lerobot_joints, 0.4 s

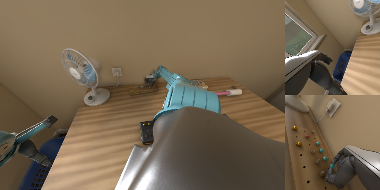R joints 9 64 19 36 88 -46 -44, 351 -790 23, 6 -3 -100, 91 -42 6, 5, tips 18 32 106, 18 60 108, 6 43 69. L joints 79 2 -66 107 34 -115 78, 471 -43 225, 0 0 -100, -100 0 0, 96, tips 15 12 123, 21 -106 124, 4 -106 125. Torso joints 250. Base. Head -68 42. Camera 123 -78 562, 28 -69 -67, -93 -38 0
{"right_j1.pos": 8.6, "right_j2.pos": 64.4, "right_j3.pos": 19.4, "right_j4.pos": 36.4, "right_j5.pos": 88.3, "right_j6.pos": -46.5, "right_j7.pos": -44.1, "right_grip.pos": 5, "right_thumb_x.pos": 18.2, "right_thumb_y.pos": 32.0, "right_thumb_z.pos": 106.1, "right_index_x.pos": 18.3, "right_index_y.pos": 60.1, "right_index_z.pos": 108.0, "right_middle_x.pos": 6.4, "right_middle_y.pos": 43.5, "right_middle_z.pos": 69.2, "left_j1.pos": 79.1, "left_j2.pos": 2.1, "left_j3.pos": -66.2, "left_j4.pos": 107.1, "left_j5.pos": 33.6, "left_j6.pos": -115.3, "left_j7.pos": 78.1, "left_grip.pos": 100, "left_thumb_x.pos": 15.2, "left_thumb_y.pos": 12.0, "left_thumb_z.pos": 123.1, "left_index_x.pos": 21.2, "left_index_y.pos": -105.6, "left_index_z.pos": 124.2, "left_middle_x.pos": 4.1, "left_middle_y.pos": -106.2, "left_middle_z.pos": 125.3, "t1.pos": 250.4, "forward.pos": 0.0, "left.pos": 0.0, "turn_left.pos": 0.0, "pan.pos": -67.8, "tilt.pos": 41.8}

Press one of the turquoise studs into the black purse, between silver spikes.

{"right_j1.pos": -14.9, "right_j2.pos": 68.0, "right_j3.pos": 36.9, "right_j4.pos": 51.6, "right_j5.pos": 94.7, "right_j6.pos": -53.0, "right_j7.pos": -43.2, "right_grip.pos": 0, "right_thumb_x.pos": 18.2, "right_thumb_y.pos": 34.6, "right_thumb_z.pos": 104.4, "right_index_x.pos": 19.3, "right_index_y.pos": 54.2, "right_index_z.pos": 105.3, "right_middle_x.pos": 6.4, "right_middle_y.pos": 43.5, "right_middle_z.pos": 64.9, "left_j1.pos": 79.1, "left_j2.pos": 2.1, "left_j3.pos": -66.2, "left_j4.pos": 107.1, "left_j5.pos": 33.5, "left_j6.pos": -115.3, "left_j7.pos": 78.1, "left_grip.pos": 100, "left_thumb_x.pos": 15.2, "left_thumb_y.pos": 12.0, "left_thumb_z.pos": 123.1, "left_index_x.pos": 21.2, "left_index_y.pos": -105.6, "left_index_z.pos": 124.2, "left_middle_x.pos": 4.1, "left_middle_y.pos": -106.2, "left_middle_z.pos": 125.3, "t1.pos": 250.6, "forward.pos": 0.0, "left.pos": 0.3, "turn_left.pos": 0.0, "pan.pos": -67.6, "tilt.pos": 41.9}
